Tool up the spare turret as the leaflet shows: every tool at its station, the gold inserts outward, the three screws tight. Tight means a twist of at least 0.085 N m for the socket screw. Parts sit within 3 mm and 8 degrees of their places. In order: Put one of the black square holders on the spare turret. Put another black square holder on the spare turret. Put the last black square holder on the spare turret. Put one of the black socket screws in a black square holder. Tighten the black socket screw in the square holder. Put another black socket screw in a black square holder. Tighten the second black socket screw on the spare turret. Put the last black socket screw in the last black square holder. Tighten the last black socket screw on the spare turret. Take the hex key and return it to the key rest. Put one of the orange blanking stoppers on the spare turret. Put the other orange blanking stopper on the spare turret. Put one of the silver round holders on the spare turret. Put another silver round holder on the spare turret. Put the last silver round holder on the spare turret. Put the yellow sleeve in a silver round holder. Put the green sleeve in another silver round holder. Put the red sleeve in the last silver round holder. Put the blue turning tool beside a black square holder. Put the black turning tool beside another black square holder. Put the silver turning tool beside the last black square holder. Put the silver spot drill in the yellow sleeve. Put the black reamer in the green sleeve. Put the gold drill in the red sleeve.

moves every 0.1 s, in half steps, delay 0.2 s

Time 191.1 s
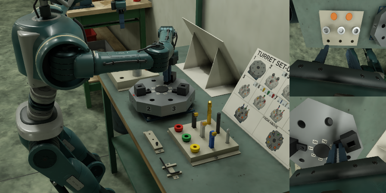C528 R518677613500600500571500570008e505620538 L465634681500600500513500401054e396603697

R500500500500614500500
R500500500500612500500e500502500
R500500500500614500500
R500500500500614500500
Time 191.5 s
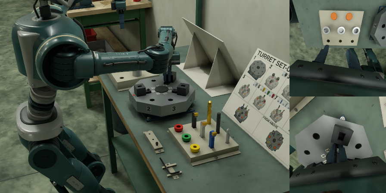C528 R518677612500600500600500493008e505621538 L465634681500600500513500401054e396603697

R500500500500614500500e499506499
R500500500500614500500
R500500500500614500500
R500500500500614500500e500502500
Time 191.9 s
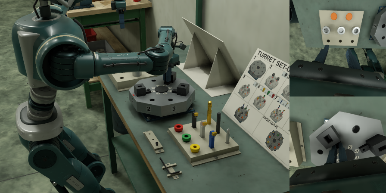C528 R517677612500600500560500420008e505622538 L465634681500600500513500401054e396603697

R500500500500614500500
R500500500500614500500
R500500500500614500500
R500500500500614500500e499506499
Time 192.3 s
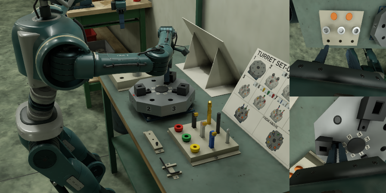C528 R517677612500600500480500402008e505623538 L465634681500600500513500401054e396603697

R500500500500610500500
R500500500500594500500
R501500499500570500500
R501500499500538500500
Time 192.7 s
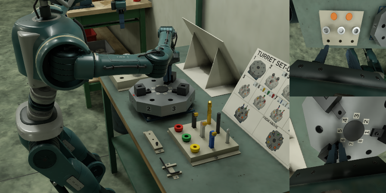C528 R517677612500600500414500450008e504625539 L465634681500600500513500401054e396603697

hold
R500500500500502500500
hold
hold
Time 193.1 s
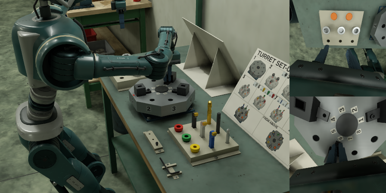C528 R517678613500600500402500481008e504627539 L465634681500600500513500401054e396603697

R501500499500474500515
R500500500500444500505e503486497
R500500500500416500500
R499500501500398500500
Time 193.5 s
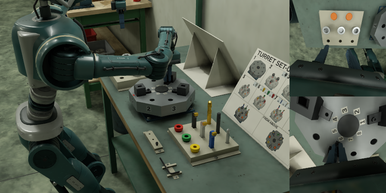C528 R517678612500600500405500468012e504626539 L465634681500600500513500401054e396603697

R497500503500388500500
R499500501500384500500
R499500499500388500500e503488500
R500500500500388500500
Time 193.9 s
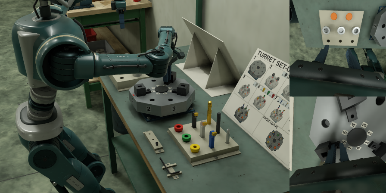C528 R517678612500600500454500411013e504624538 L465634681500600500513500401054e396603697

R500498500500386500500
R499500501500386500500
R500500500500386500500
R501500499500386500500e501492499
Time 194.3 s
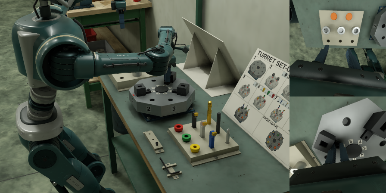C528 R517677612500600500536500407013e505623538 L465634681500600500513500401054e396603697

R501500499500386500500
R500500500500386500500
R500500500500386500500e501490501
R500500500500386500500
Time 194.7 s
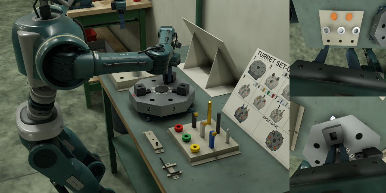C528 R518677612500600500594500466013e505622538 L465634681500600500513500401054e396603697

R500500500500386500500
R500502500500386500500
R500500500500386500500e501490501
R499500501500386500500
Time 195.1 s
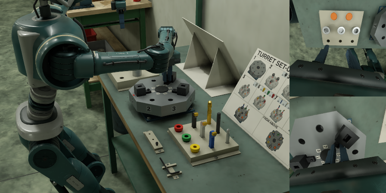C528 R518678612500600500588500548013e505620538 L465634681500600500513500401054e396603697

R500500500500386500500
R500500500500388500500
R500500500501386499500
R500498500501390499500e501494499
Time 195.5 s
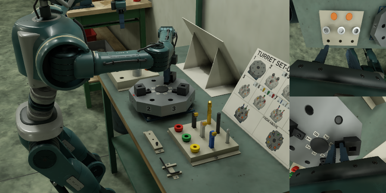C528 R517678613500600500521500598013e505619538 L465634681500600500513500401054e396603697

R500498500500408500500
R500500500500432500500
R500502500500462500500
R500500500500486500500
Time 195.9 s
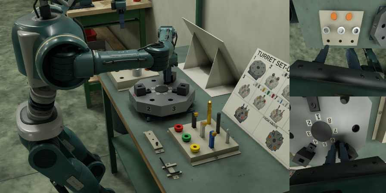C528 R517677613500600500450500586013e505619538 L465634681500600500513500401054e396603697

hold
hold
R500500500500526500487
R501500501500556500500e500496503
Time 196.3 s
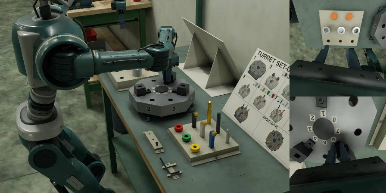C528 R517677613500600500440500580013e505619538 L465634681500600500513500401054e396603697

R501500501500584500500
R501500501500604500500
R503500500500614500500
R503500500500614500500e500500500
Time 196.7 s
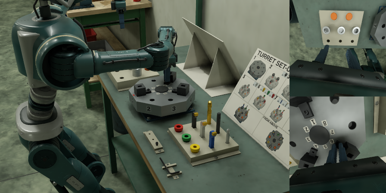C528 R517677613500600500483500598008e505619538 L465634681500600500513500401054e396603697

R501500499500614500500
R501500499500616500500
R501500499500614500500
R501500499500614500500e500502500
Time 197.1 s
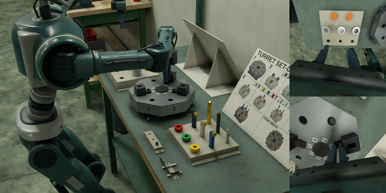C528 R517677613500600501563500578008e505620538 L465634681500600500513500401054e396603697

R501500499499614501500
R500500497499614501500
R500500497500614500500e501502501
R500500497500614500500
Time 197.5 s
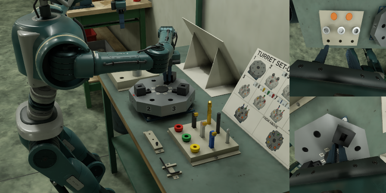C528 R518677613500600500600500504008e505621538 L465634681500600500513500401054e396603697

R499500499499614501500
R499500499499614501500e499504501
R499500499499614501500
R499500499500614500500
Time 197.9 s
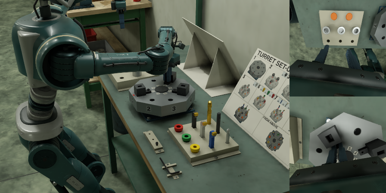C528 R518678613500600500569500427008e505622538 L465634681500600500513500401054e396603697

R499500499500612500500e500502500
R499500499500614500500
R499500501500614500500
R499500501500614500500
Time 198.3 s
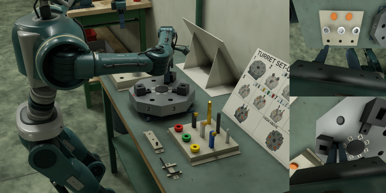C528 R517678612500600500491500400008e505623538 L465634681500600500513500401054e396603697

R499500501501614501500e499508499
R499500501501610501500
R499500501500592500500
R499500501500570500500
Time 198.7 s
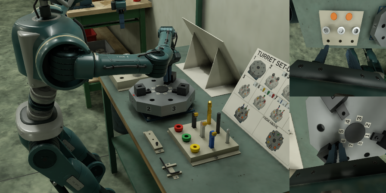C528 R517678612500600500419500442008e504625539 L465634681500600500513500401054e396603697

R499500501500538500500
hold
R501500501500502500500
hold
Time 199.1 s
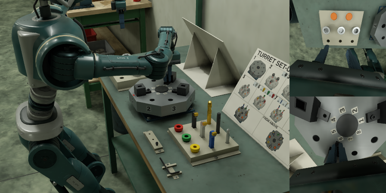C528 R517678612500600500402500480008e504626539 L465634681500600500513500401054e396603697

R500500503501496501514
R499500501501474501505e503492497
R500502500500446500500
R501502501501418499500
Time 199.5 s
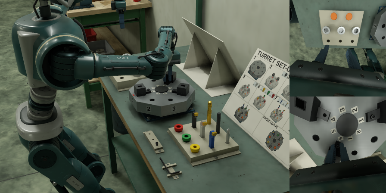C528 R517678612499600500403499477018e504626539 L465634681500600500513500401054e396603697

R499502501500396500500
R497500503500386500500e501490501
R499500501500384500500
R501500499500386500500
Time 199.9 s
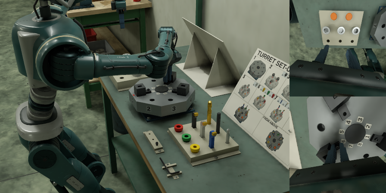C528 R517678612500600500436500423013e504625538 L465634681500600500513500401054e396603697

R500500500500386500500e501490499
R499498501500384500500
R499500501500386500500
R500500500500386500500
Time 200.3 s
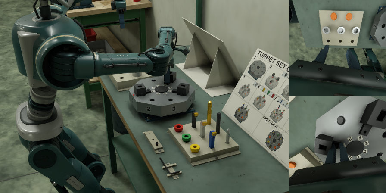C528 R517678612500600500516500401013e505623538 L465634681500600500513500401054e396603697

R501500499500386500500e501492499
R500500500500388500500
R500500500500386500500
R500500500500386500500e501492501
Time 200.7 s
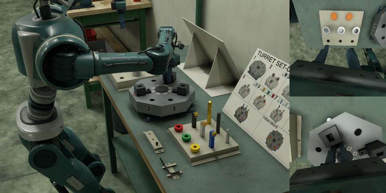C528 R517678612500600500585500448013e505622538 L465634681500600500513500401054e396603697

R500500500500384500500
R500500500500386500500
R500500500500388500500
R500500500500386500500e500494500
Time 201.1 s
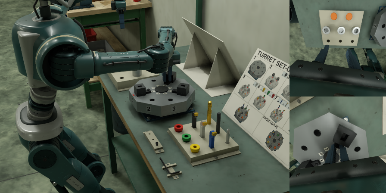C528 R517678613500600500596500530013e505620538 L465634681500600500513500401054e396603697

R500500503500386500500
R501500501500386500500
R500502500500386500500e500494497
R500500500501386499500
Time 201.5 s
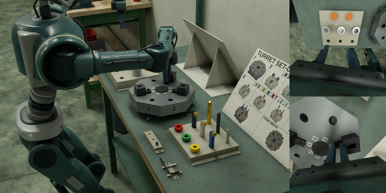C528 R517678613500600500541500591013e505620539 L465634681500600500513500401054e396603697

R497500503501388499500
R499500501500408500500
R500500500500430500500
R500500500500460500500
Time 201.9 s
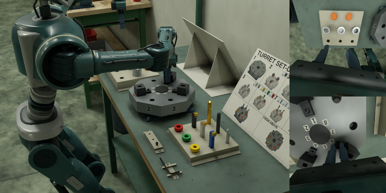C528 R517678613500600500461500592013e505619538 L465634681500600500513500401054e396603697

R500500500
hold
hold
R500500500500526500487e500496500
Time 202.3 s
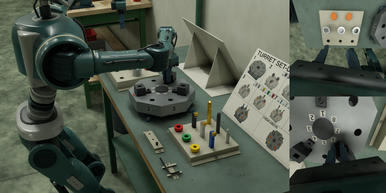C528 R517678613500600500439500580013e505619538 L465634681500600500513500401054e396603697

R500500500500556500500
R501500501500584500500
R501500501500602500500e500498500
R501500501500612500500
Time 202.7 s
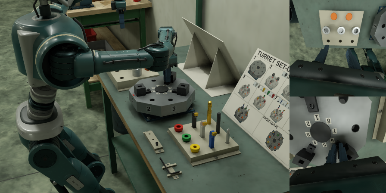C528 R517678613500600500464500593009e505619538 L465634681500600500513500401054e396603697

R501500501500614500500
R501500501500616500500
R501500501500614500500e499502499
R501500501500614500500
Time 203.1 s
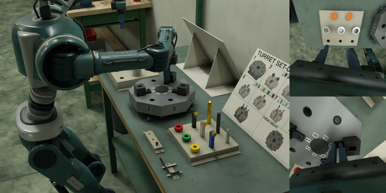C528 R517678613500600500545500589009e505620539 L465634681500600500513500401054e396603697

R500500500500614500500
R500500500500614500500e500504497
R500500500500612500500
R500500500500614500500
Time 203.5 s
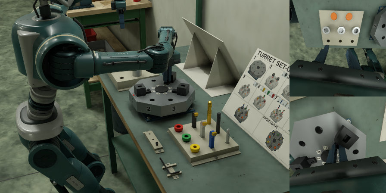C528 R518678613500600500597500525008e505621539 L465634681500600500513500401054e396603697

R500500500500614500500e500502500
R500500500500614500500
R500500500500614500500
R500500500500616500500
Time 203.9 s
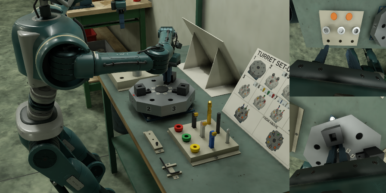C528 R518678613500600500583500444008e505621539 L465634681500600500513500401054e396603697

R500500500500616500500e500502500
R500500500500612500500
R499500501500614500500
R499500501500614500500
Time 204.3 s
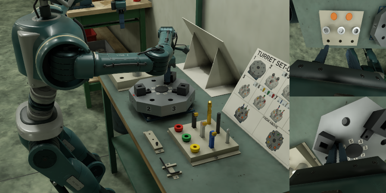C528 R517678612500600500512500401008e505623539 L465634681500600500513500401054e396603697

R499500501500612500500e499504499
R499500501500612500500
R499500501500610500500
R499500501500594500500
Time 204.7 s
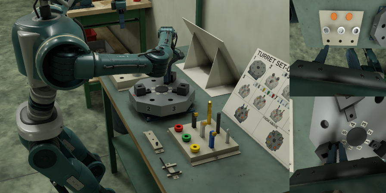C528 R517678612500600500433499425008e504624539 L465634681500600500513500401054e396603697

R499500501500570500500e500500500
R499500501501538499500
R499500501501514499500
hold
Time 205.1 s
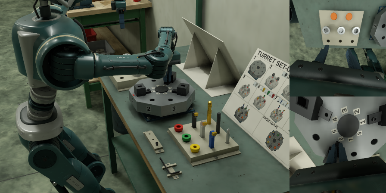C528 R517678612500600499403500478008e504626539 L465634681500600500513500401054e396603697

hold
R499500501501472501514
R499500501501442501505
R500500500500416500500
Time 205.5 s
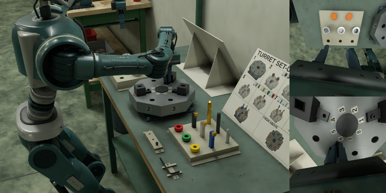C528 R517678612500600500402500478009e504625539 L465634681500600500513500401054e396603697

R500500500500396500500
R499500501500386500500e503486500
R499500501500384500500
R501500499500384500500
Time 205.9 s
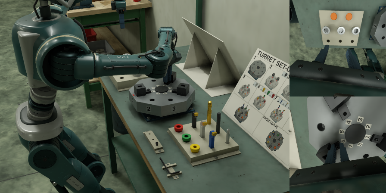C528 R517678612500600500436500423013e504625538 L465634681500600500513500401054e396603697

R501500499500384500500
R500500500500384500500
R500500503500386500500e500492500
R500500500500386500500
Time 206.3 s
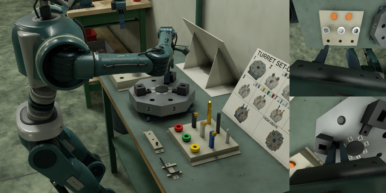C528 R517678612500600500517500402013e505623538 L465634681500600500513500401054e396603697

R500500500500384500500
R500500500500386500500e501490501
R500500500500384500500
R501500499500386500500
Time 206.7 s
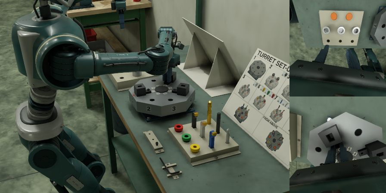C528 R517678612500600500586500449013e505622538 L465634681500600500513500401054e396603697

R500500500500386500500
R500500500500386500500e501490501
R500500500500386500500
R501500501500386500500
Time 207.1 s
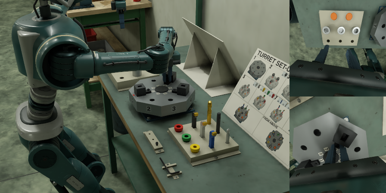C528 R517678613500600500595500531013e505621538 L465634681500600500513500401054e396603697

R500500503500384500500
R499500501501384499500e501492501
R500500500501386499500
R500500500500386500500
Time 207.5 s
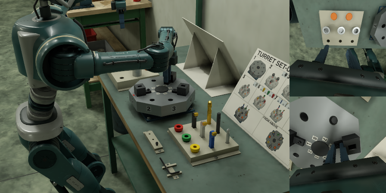C528 R517678613500600500538500592013e505620539 L465634681500600500513500401054e396603697

R499500501500388500500
R499500501500406500500
R500500500500430500500
R500500500500462500500
